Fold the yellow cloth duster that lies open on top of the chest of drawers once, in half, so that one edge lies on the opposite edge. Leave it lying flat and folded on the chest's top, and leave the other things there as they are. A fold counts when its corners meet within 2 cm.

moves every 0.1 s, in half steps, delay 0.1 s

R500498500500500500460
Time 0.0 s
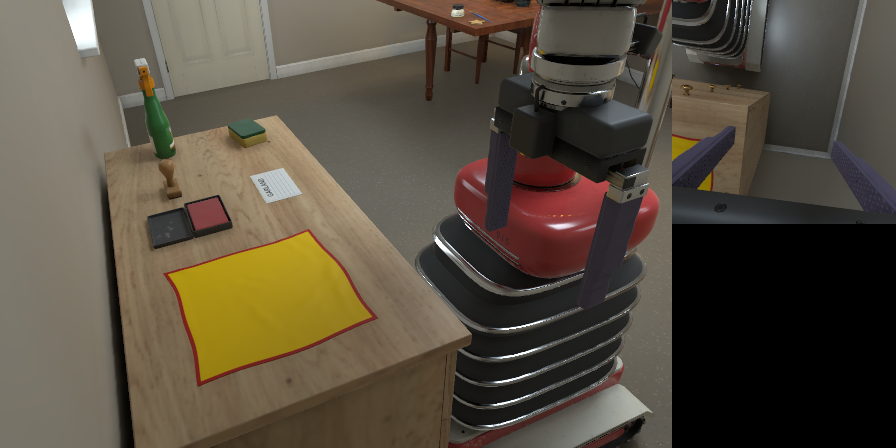C534 R545585356501600500540500408128

R487498510500494500460
R465500525500484500460
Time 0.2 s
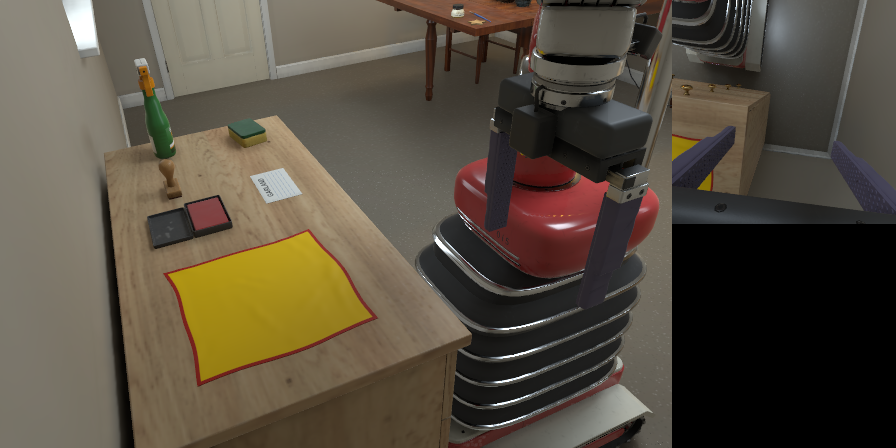C534 R545585357501600500540500408128

R441504542500472500500
R419512558500462500500
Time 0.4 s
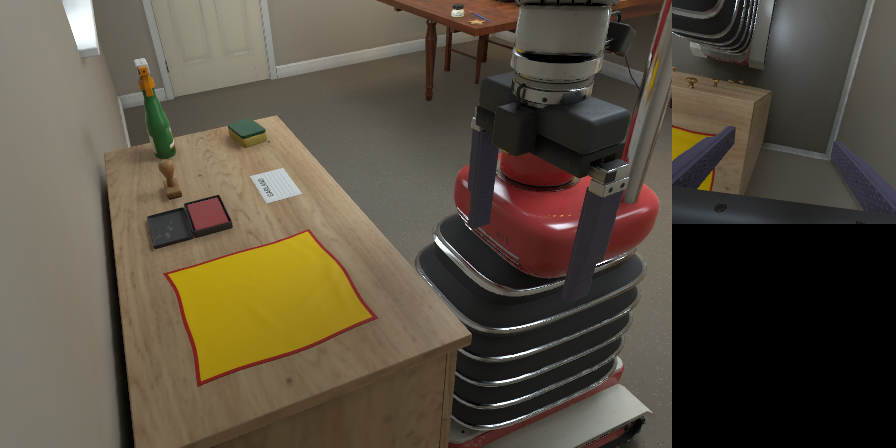C534 R541586360501600500547499412128

R408518565500456502460
R406526567500456502460
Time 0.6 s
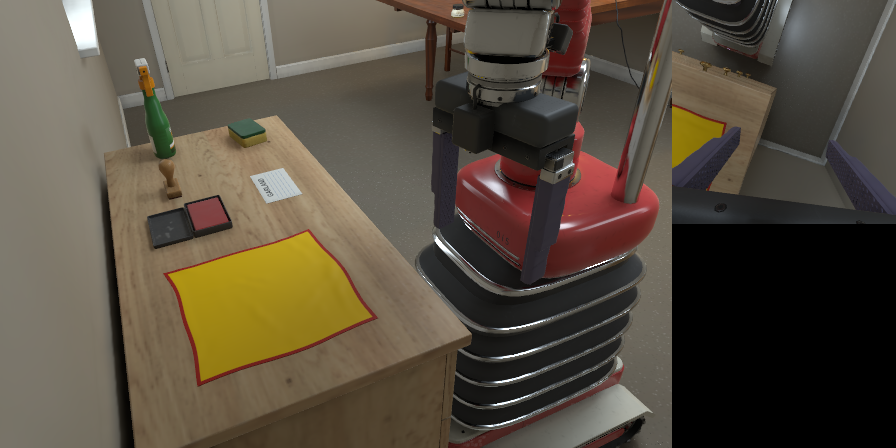C534 R531587367501600500560499420110

R410534563502456502460
R412542563502458502460
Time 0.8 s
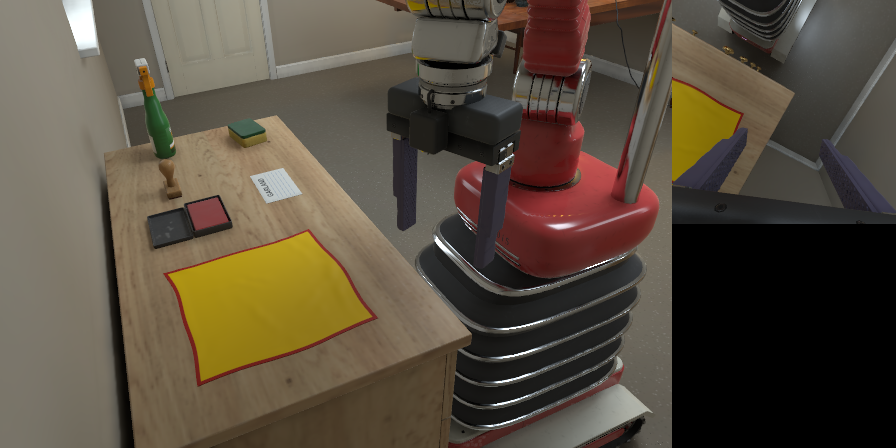C534 R521591374501600500572499431092

R413548560500458502460
R415552560500460502460
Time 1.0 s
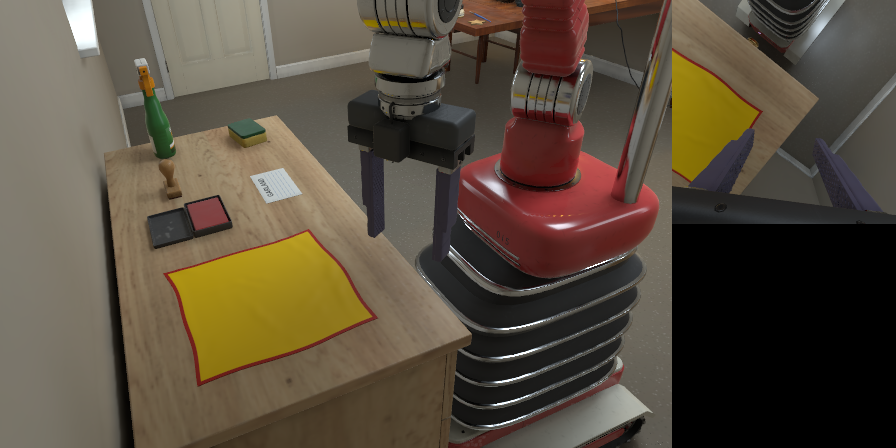C534 R512596380501600500582499443074

R428550552500466502462
R445542540500474502500
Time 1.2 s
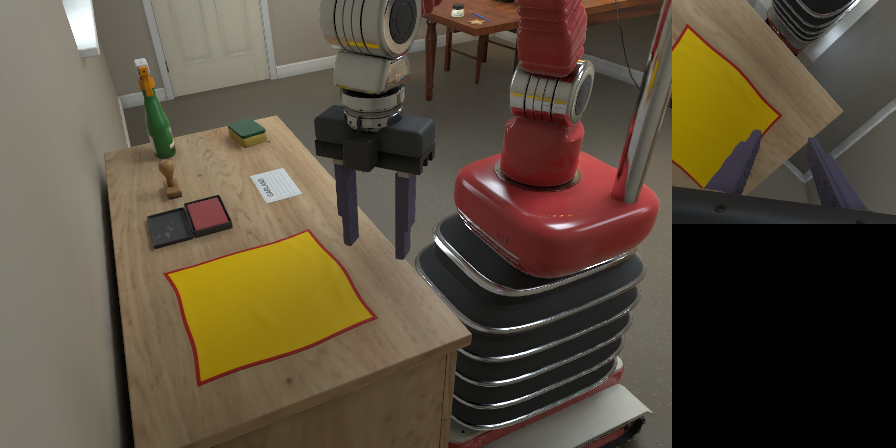C534 R502603388501600500591499458052

R467526525500482502500
R485508510
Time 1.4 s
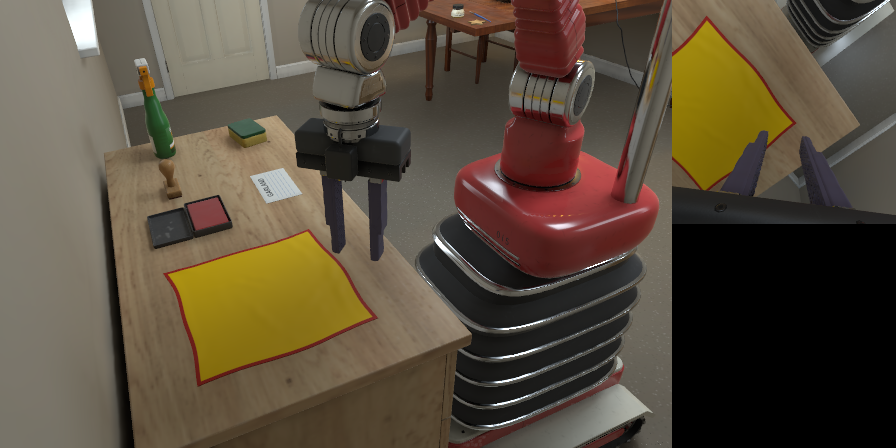C534 R498606390501600499593499464038

hold
hold
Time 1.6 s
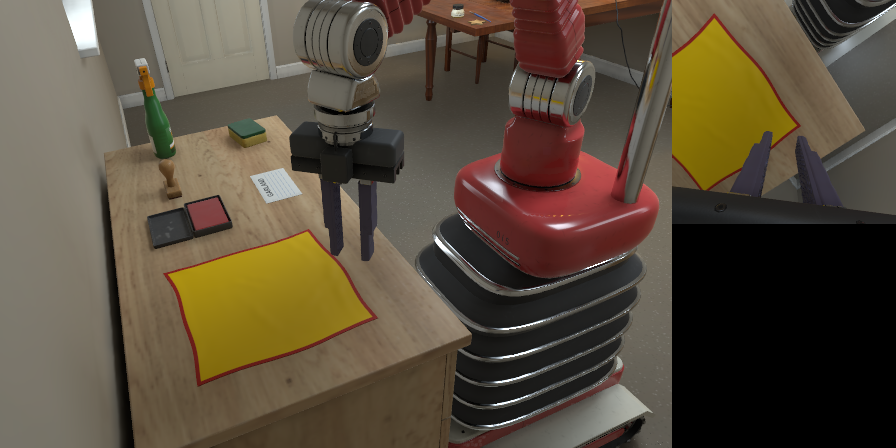C534 R497607391500600500594500466032

hold
hold
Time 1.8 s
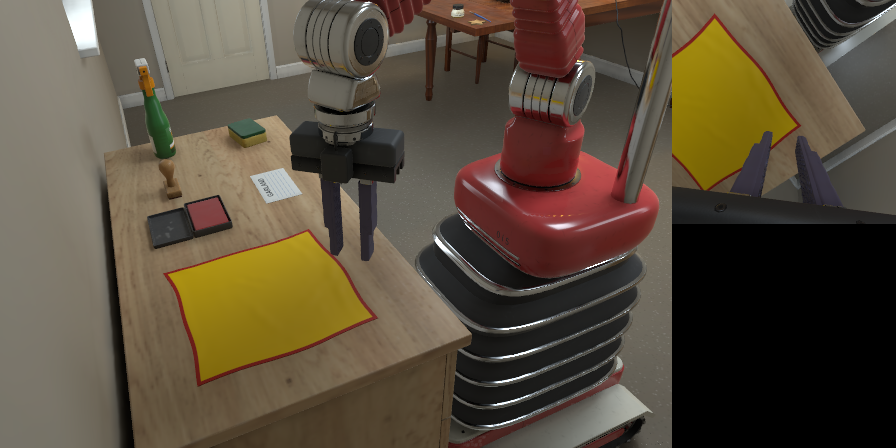C534 R497606391500600500594500465032

hold
R500496500
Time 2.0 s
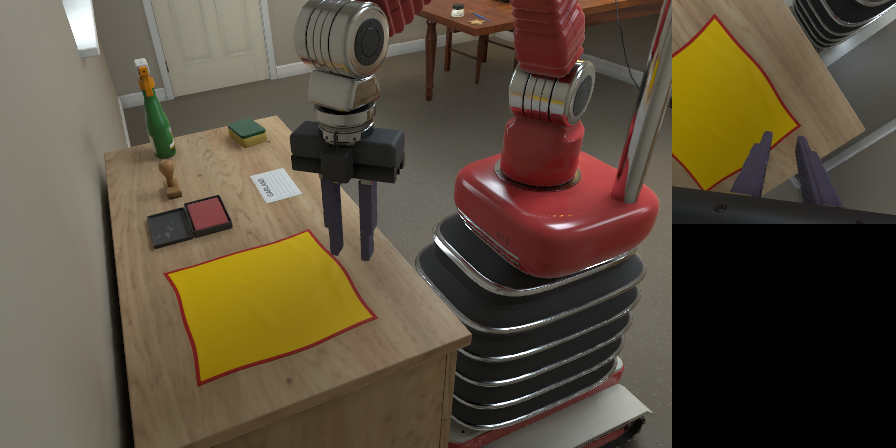C534 R497606391500600500594500465032

hold
hold
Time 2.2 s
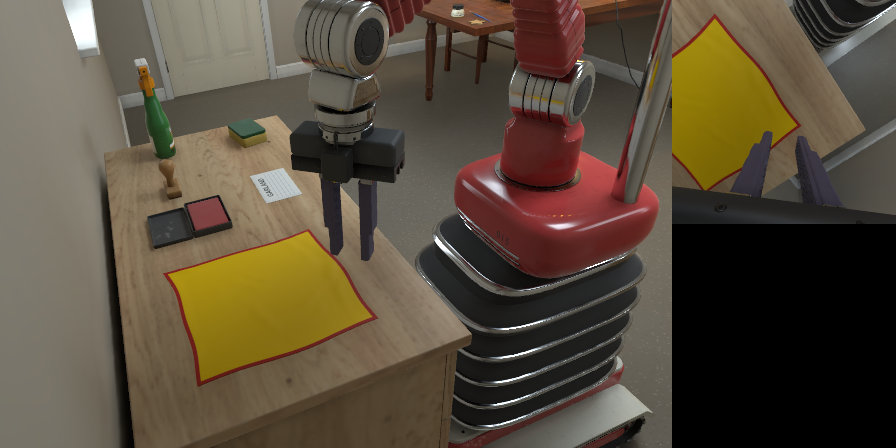C534 R497606391500600500594500465032

R502504500
R506534497
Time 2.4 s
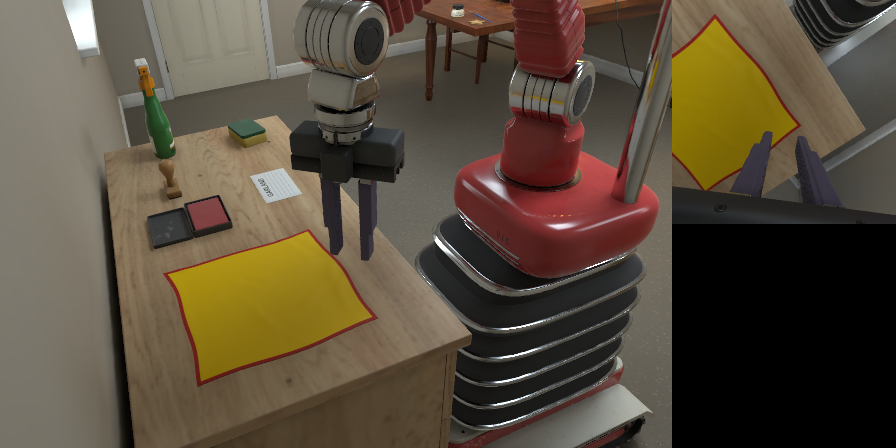C534 R497606391500600500594500465032

R507566495
R509584495500502500500
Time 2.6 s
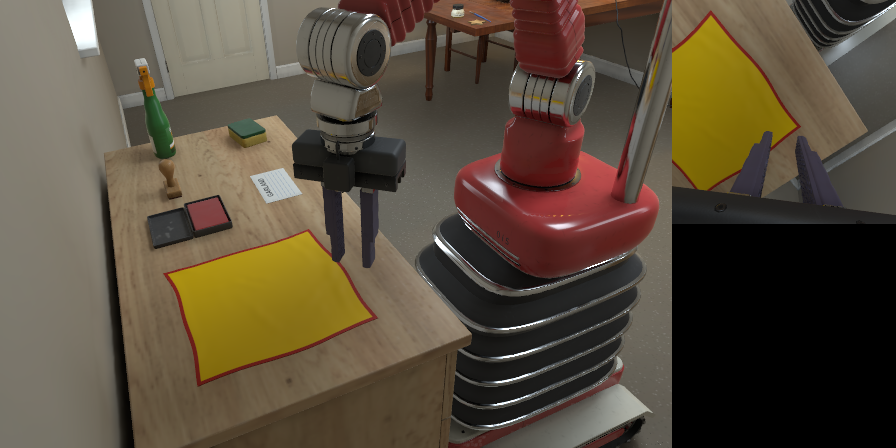C534 R498611390500600500594500465032

R509582495500502500500
R507568495
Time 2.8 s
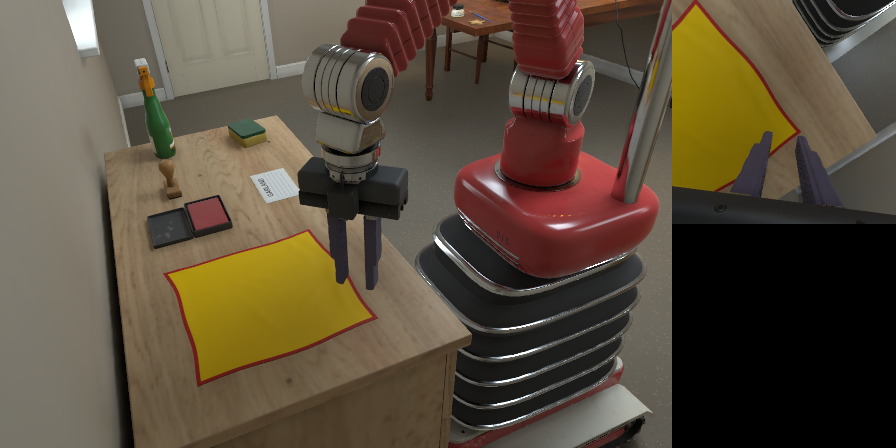C534 R499621390500600500593500464032

R506550497
R504526499
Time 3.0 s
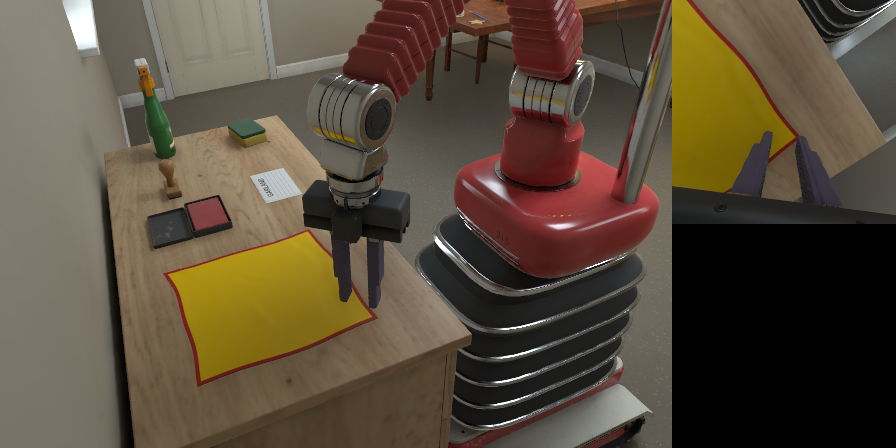C534 R499629389500600500593500464032

R502508500
hold
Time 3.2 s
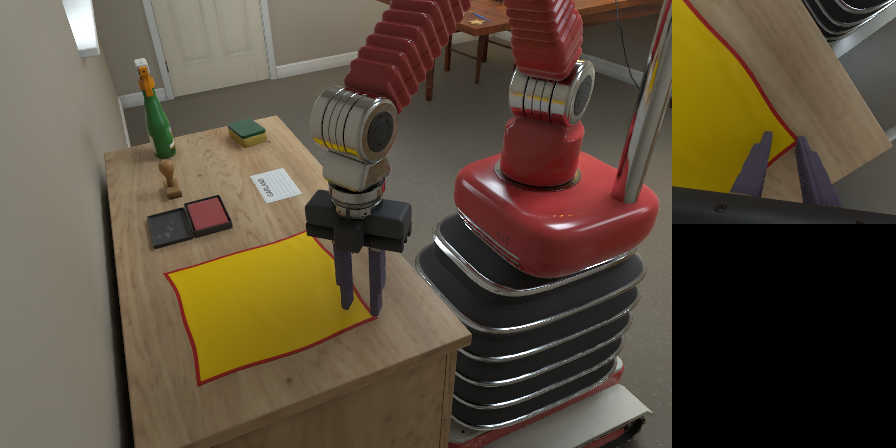C534 R500630389500600500593500464032

hold
hold
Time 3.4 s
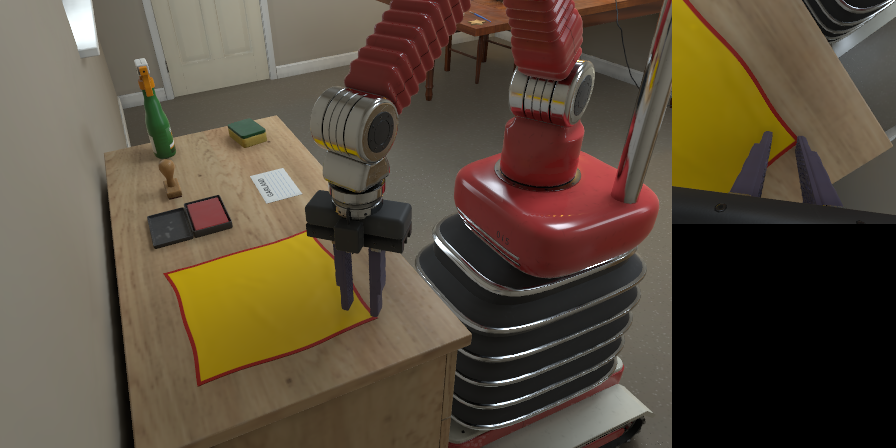C534 R500630389500600500593500464032

R500502500
R500506500
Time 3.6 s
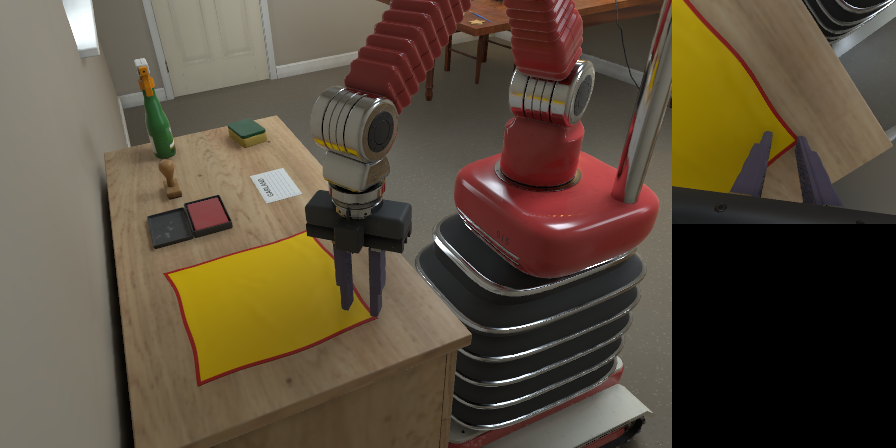C534 R499630389500600500593500464032

R500510500
R500510500
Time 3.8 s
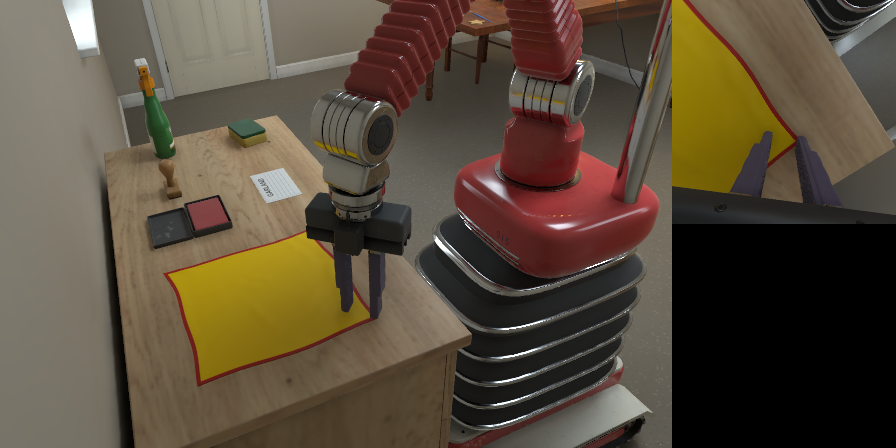C534 R499631389500600500593500464032

R500510500
R500508500
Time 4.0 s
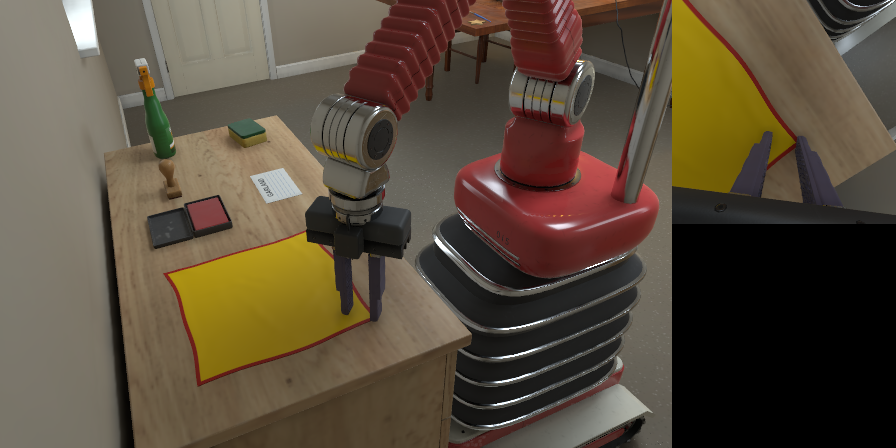C534 R499633389500600500593500464032

R500508500
R500498500
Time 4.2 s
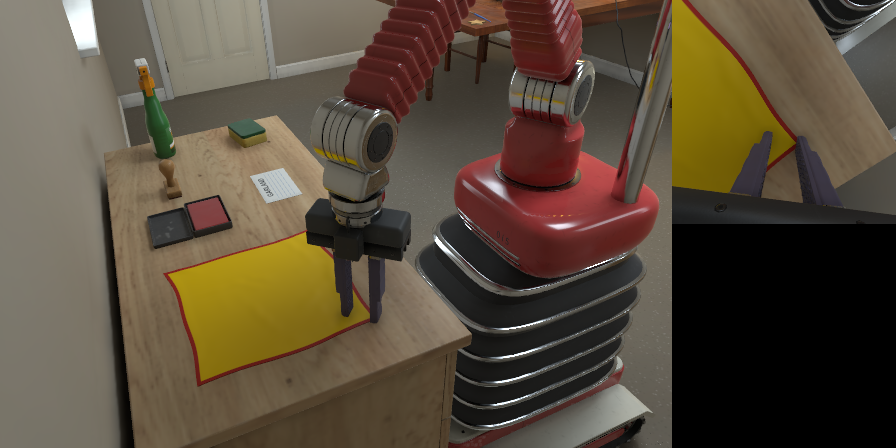C534 R499633389500600500593500464032

hold
hold
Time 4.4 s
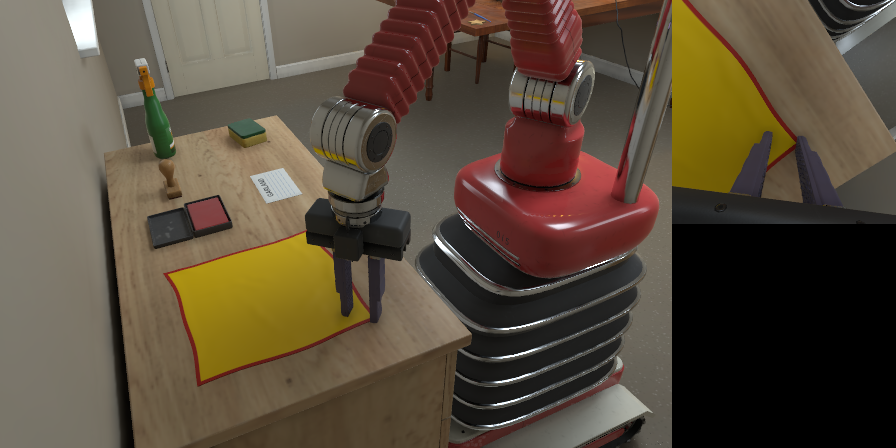C534 R499633389500600500593500464032

hold
hold
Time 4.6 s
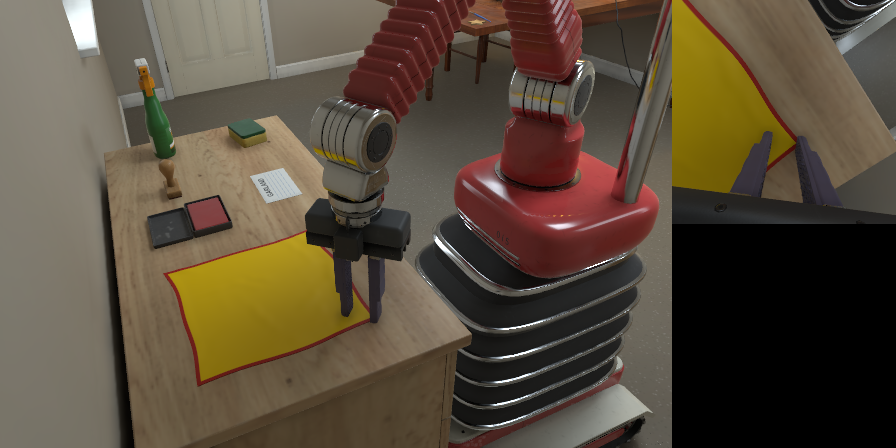C534 R499633389500600500593500464032

hold
R500500502
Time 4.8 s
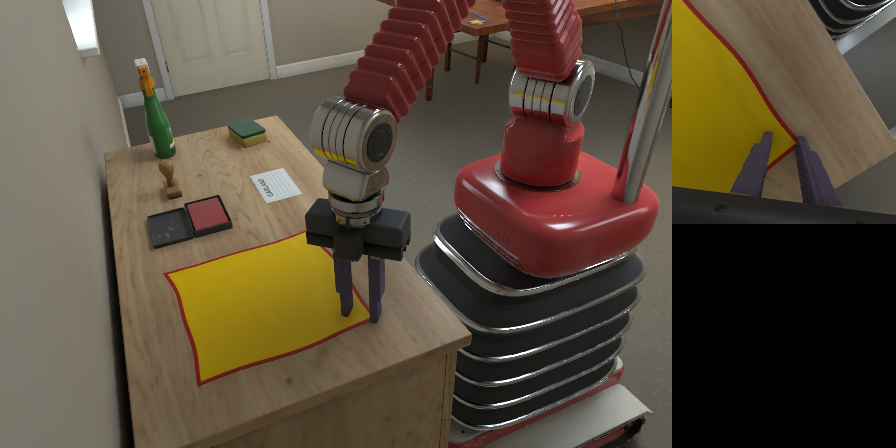C534 R499633389500600500593500464032

R500502502500502500490
R500502500500502500490
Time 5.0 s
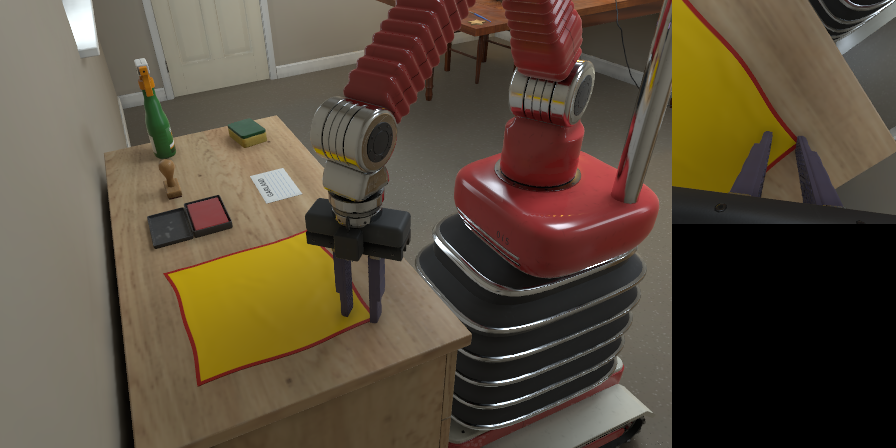C534 R499633389500600500593500464032

R502502500500500500490
hold
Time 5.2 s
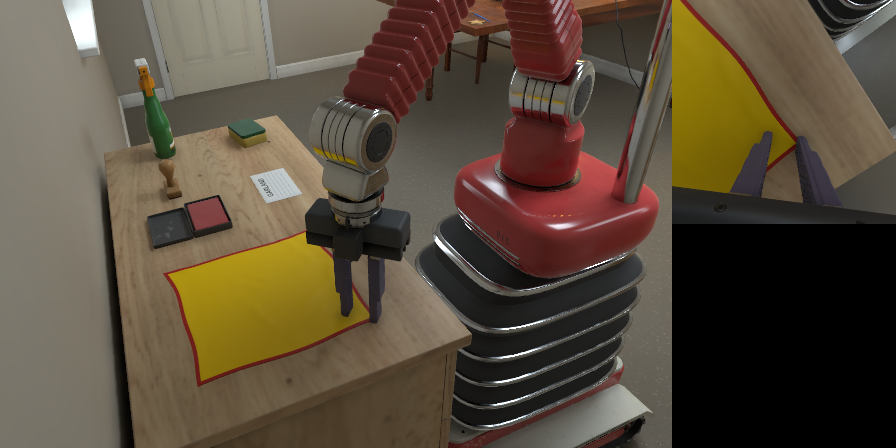C534 R499633389500600500593500464032

hold
R500502502500500500490
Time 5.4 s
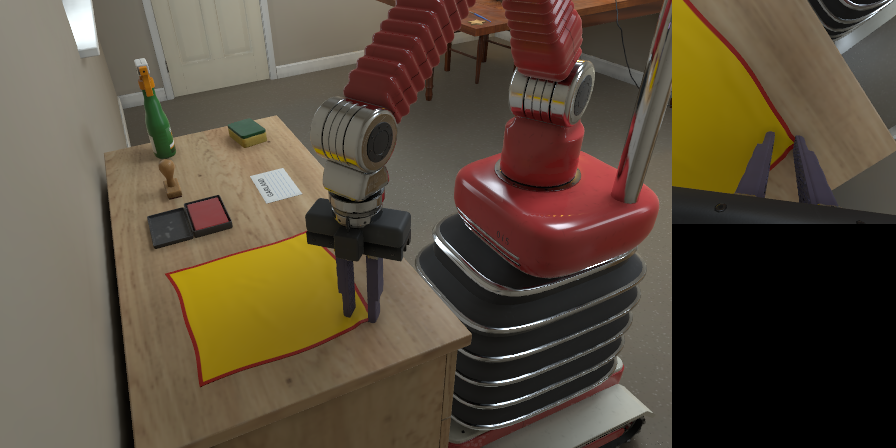C534 R499633389500600500593500464022

R500502502500500500490
R500502502500500500490
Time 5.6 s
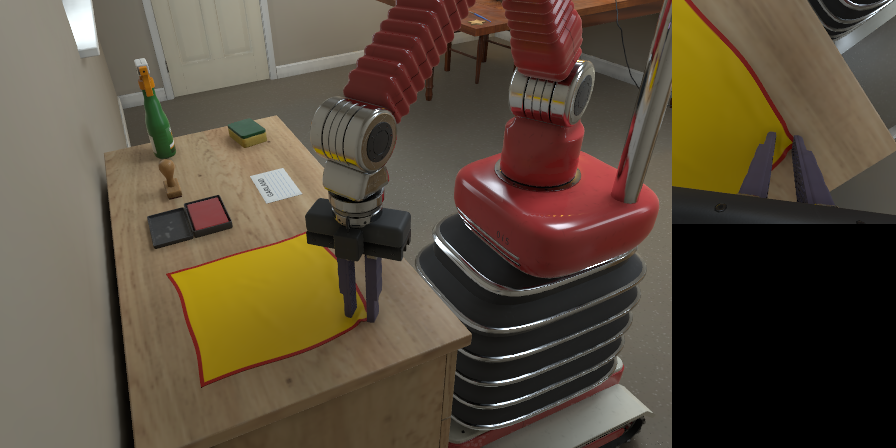C534 R499633389500600500593499464022

R500502500502500500491
R500502500502500500494
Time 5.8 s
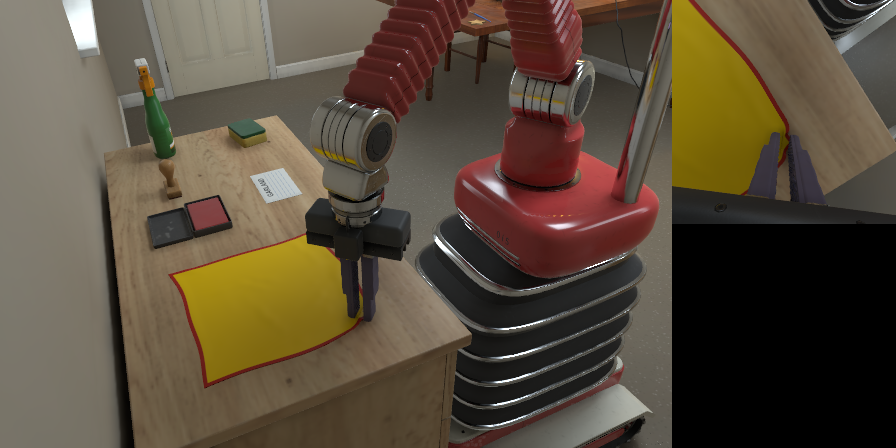C534 R499633389500600500593499464009

hold
R500502502500500502495
